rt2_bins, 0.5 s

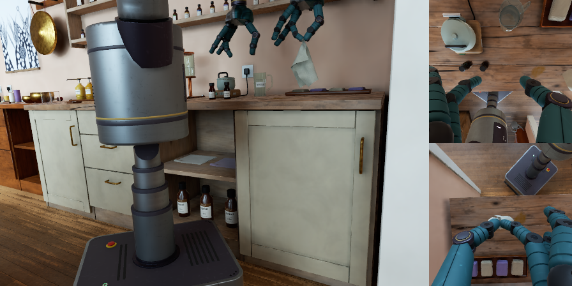R 752 75 1186, -25 -23 -94, -69 73 0, 0, tips 0 -16 233, 37 124 232, 0 10 234, -37 139 227. L 562 400 1157, 1 0 -100, 70 -71 1, 104, tips 0 68 232, 37 -160 210, 0 -65 234, -37 -164 207. Camera -14 -1203 992, 24 95 -20, 97 -25 -5

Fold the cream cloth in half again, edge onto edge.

0 126 129 129 127 130 133 254 128 128 128 128 128 128 128 128 128 128 128 128 128 128 128 128 128 128 123 128 128 128 128 128 128 128 128 128 128 128 128
